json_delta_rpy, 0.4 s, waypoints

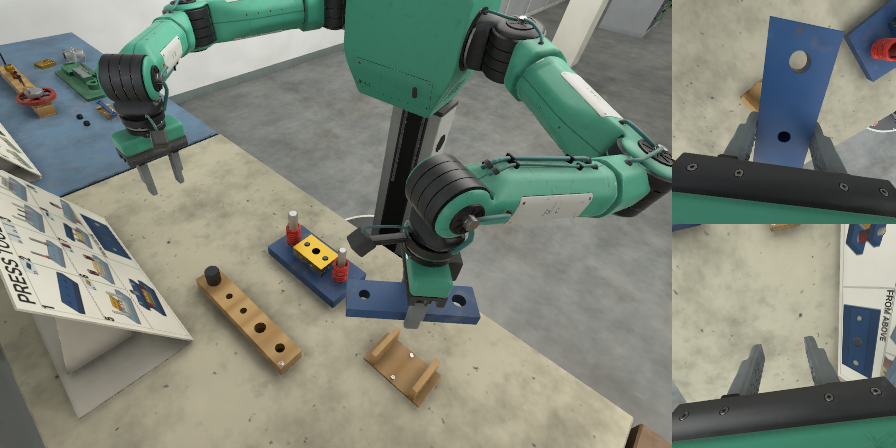R 731 -151 162, 0 0 -100, 100 -10 0, 46. L 667 369 169, 0 0 -100, -81 -58 0, 54. Camera 997 453 631, -59 -41 -70, -61 79 6

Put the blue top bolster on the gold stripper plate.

{"right": {"position": {"x": -0.3, "y": -0.1, "z": 0.1}, "rotation": {"roll": 0.1, "pitch": 0.0, "yaw": 0.0}}, "left": {"position": {"x": -12.9, "y": -48.2, "z": 13.0}, "rotation": {"roll": -0.3, "pitch": -0.3, "yaw": 24.7}, "grip": 0.40}}
